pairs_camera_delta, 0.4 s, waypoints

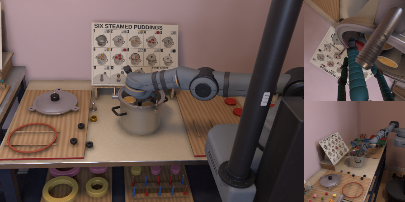R -24 -54 1403, 10 2 99, -14 99 0, 70. Base. Camera 864, 7 -84 -54

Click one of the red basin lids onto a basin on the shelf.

position x=-1 y=+4 z=+1 rotation rx=+0.0 ry=-0.1 rz=+0.0 grip=-3 | base forward=+0 left=+0 turn_left=+0.0
